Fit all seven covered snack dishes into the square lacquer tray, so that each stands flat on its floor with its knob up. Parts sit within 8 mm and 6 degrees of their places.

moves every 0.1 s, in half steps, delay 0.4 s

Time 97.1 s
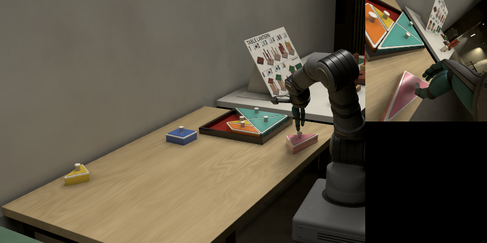C518 R594657693506600505531494595032t513517605i517561605m503561605e596585593

hold
hold
hold
hold
hold
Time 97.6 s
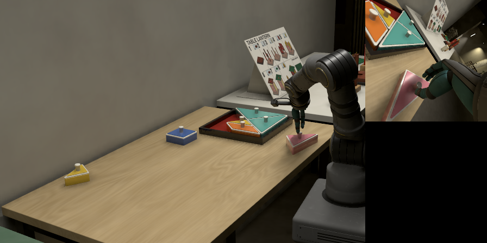C518 R594658693506600505531494595032t513517605i517561605m503561605e596585593

hold
R500502500
R500508500
R500514500
R501518503
R499518502
R499520502
R500516500
R499514502
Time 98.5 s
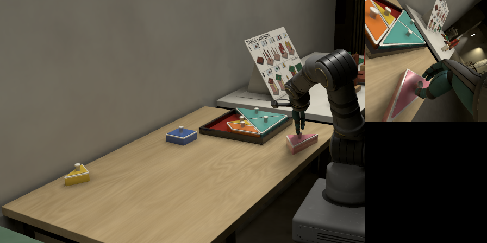C518 R594660693506600505531494595032t513517605i517561605m503561605e595585594

hold
hold
hold
Rt500504500i500498500m500497500
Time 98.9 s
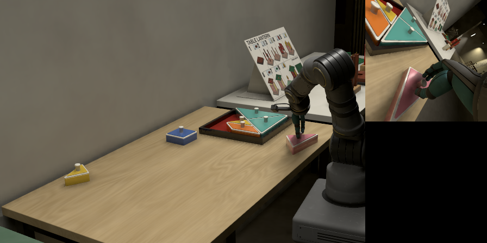C518 R594663693506600505531494595032t513517605i517561605m503561605e594585595

Rt500506500i500496500m500494500
hold
Rt500505500i500496501m500494500
Rt500505500i500496500m500494500
Ri500495500m500494500
Rt499505500i500494500m500494500
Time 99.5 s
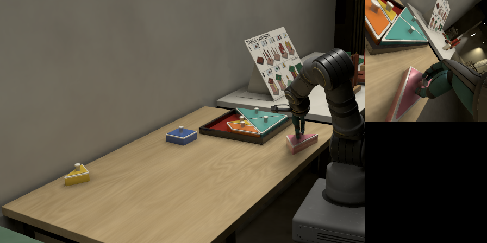C518 R594664693506600505531494595025t513521605i517559605m503558606e594585595

Rt499505500i500495500m500494500
Rt500505500i500494500m500499500
R500500500t500500499i500494500m500500499
Rt500504498i500498499m500496498e508498502
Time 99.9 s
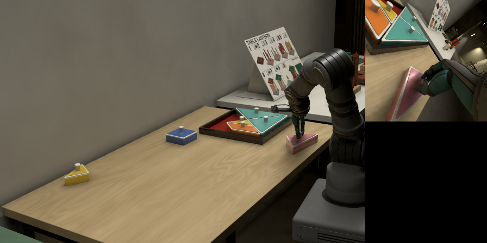C518 R594664693506600505531494595014t513526605i517554605m503551606e594585595

Rt500508498i500496498m500494498
Rt501511497
hold
Ri500496498
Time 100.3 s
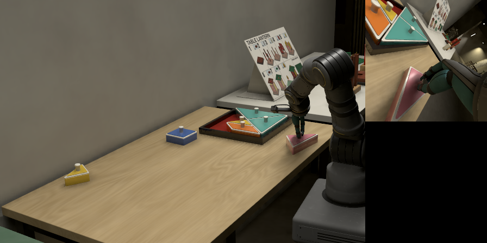C518 R594664693506600505531494595010t513527605i518549606m503550606e595584595

Rt500508497
Rt500508498
hold
hold
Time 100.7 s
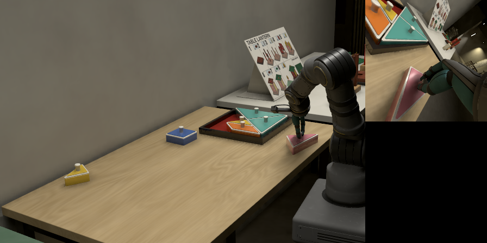C518 R594664693506600505531494595007t513529604i518549605m503548606e595584596

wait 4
R499496502
R497490501
R497482501
R499474502
R499464502
R497454501
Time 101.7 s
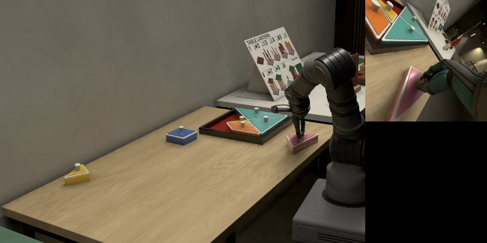C518 R594664693506600505531494595007t513529605i518549605m503548606e595584595

R491446504500498500500t500510497i499495499m501494498
R484444510500494500500t500511496i499494498m501494497
R470454523500488500500e502496510
R458468533500482500500
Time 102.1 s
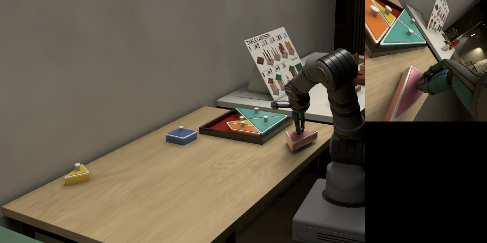C518 R594659693506600505531494595007t513529605i518549605m503548606e597585593

R448480540500478500500
R442488542500476500500
R439494543500476500500
R439496543500474500500
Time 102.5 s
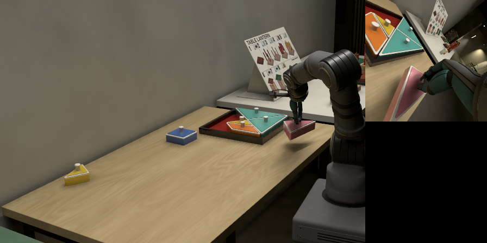C518 R590650696505600505527494596006t513529604i518548605m503548606e598584594

R439496543500474500500
R439496543500474500500e537488573
R438496542500476500500e553490586
R438496542501474503500e576498602
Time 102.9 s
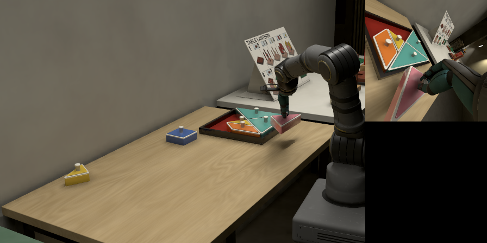C518 R580648703505600505512494599006t513529604i518548605m503548606e600581603

R438492542501474503500e579510608
R439492543501474503500
R439494543502476501500
R440496541502476501500
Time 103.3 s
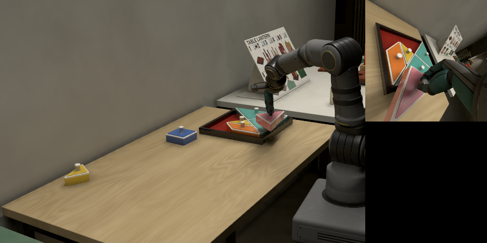C518 R568647711505600505496495600006t513529604i518548605m503548606e609579619

R440496541500474500500
R440496541500474500500
R440496541500474500500
R440496541502476501500
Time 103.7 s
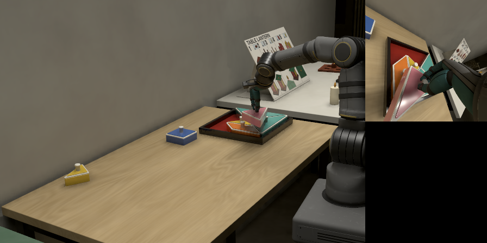C518 R557646718503600506480494598006t513529604i518548605m503548606e618584637

R440496541502476501500
R441494544502476501500
R440494541502476501500
R441494539502476501500
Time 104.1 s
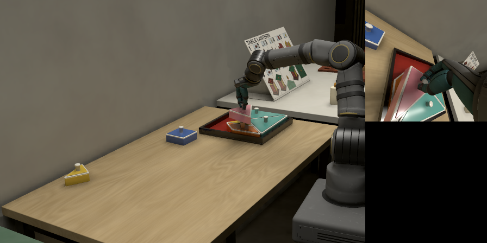C518 R546645726502600506465495593006t513529604i518548605m503548606e617591651

R446496535500478500500
R454500532500480500500
R465512525502484501500
R475522518502488501500
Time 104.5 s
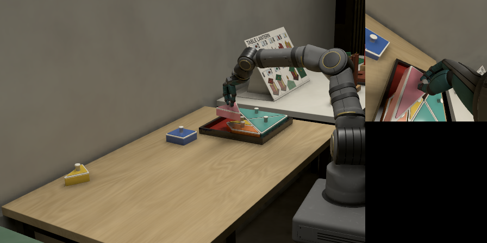C518 R536645734501600507451494587006t513529604i518548605m503548606e611600661

R488526510
R495526504
R500520500
R501514498
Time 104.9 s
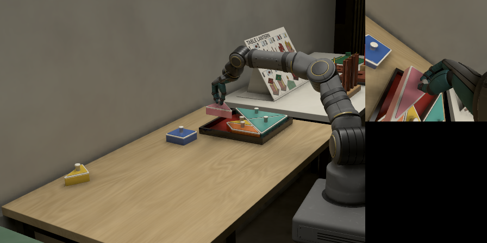C518 R528646739500600507441495580006t513529604i518548605m503548606e605608666

hold
hold
R500498500
hold
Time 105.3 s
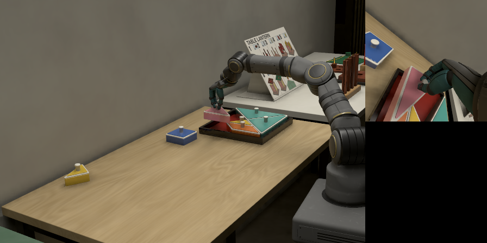C518 R527651740500600507440494579006t513529604i518548605m503548606e605609667

hold
hold
Rt499511496
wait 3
R500500500
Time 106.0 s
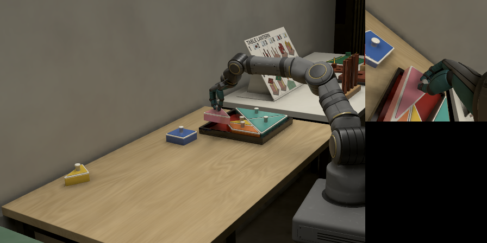C518 R527651740500600507440494579006t513529604i518548605m503548606e605609667

R498504499501500498500
R498508499502500496500
R496512498505500496500
R498516499
R498518499
